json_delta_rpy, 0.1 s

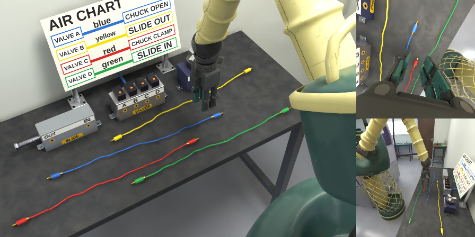R 656 -424 159, 0 1 -100, -98 22 1, 35. Base. Camera 60 306 1131, 46 -47 -75, -73 -69 -2

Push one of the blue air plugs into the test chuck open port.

{"arm": {"position": {"x": 4.6, "y": -17.1, "z": -13.6}, "rotation": {"roll": 0.0, "pitch": -0.1, "yaw": -2.5}}}
